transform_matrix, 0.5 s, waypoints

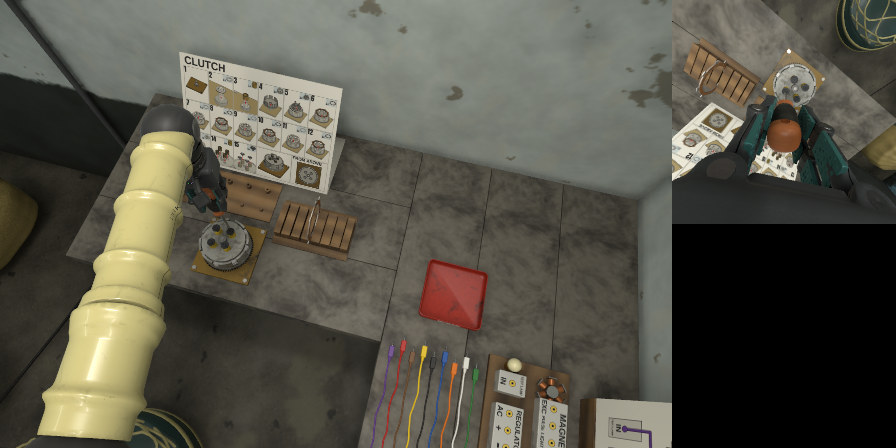R 810 -176 279, 2 0 -100, -47 88 -1, 31. Base. Camera 543 -581 1071, 37 17 -91, 41 -91 0
matrix: -0.884 -0.467 0.021 0.810 -0.467 0.884 0.001 -0.176 -0.019 -0.009 -1.000 0.279; gripper: 0.031
base: 0.000 0.000 0.000

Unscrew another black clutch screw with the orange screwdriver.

matrix: -0.782 0.624 0.005 0.809 0.623 0.782 -0.024 -0.176 -0.019 -0.016 -1.000 0.280; gripper: 0.000
